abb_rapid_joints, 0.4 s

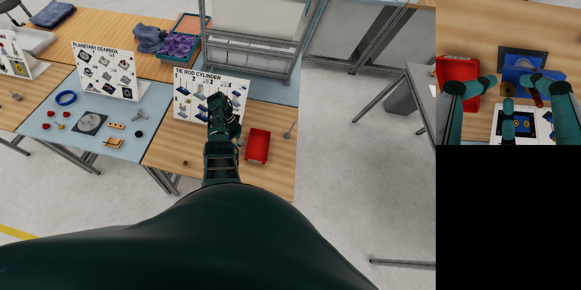R joints -14 41 45 -32 -111 -56, 546 58 960, 0 0 -100, 43 90 0, 41, tips 0 -29 152, 25 14 152, -25 14 152. Torso joints 842. Base. Camera 95 14 1720, 48 11 -87, 21 -98 0
MoveAbsJ [-13.8,41.3,44.8,-32.2,-110.8,-55.6], vmax, fine, tool0;
g_MoveTo 40.8;
Set_thumb [0.0,-28.7,152.2];
Set_index [25.0,14.4,152.2];
Set_middle [-24.8,14.3,152.2];
Set_torso [842.4];
Set_base [0.0,0.0,0.0];

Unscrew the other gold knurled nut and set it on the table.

MoveAbsJ [-12.6,45.3,36.1,-26.6,-111.8,-43.1], vmax, fine, tool0;
g_MoveTo 41.2;
Set_thumb [0.0,-28.0,152.0];
Set_index [25.2,14.1,152.3];
Set_middle [-24.2,14.2,151.7];
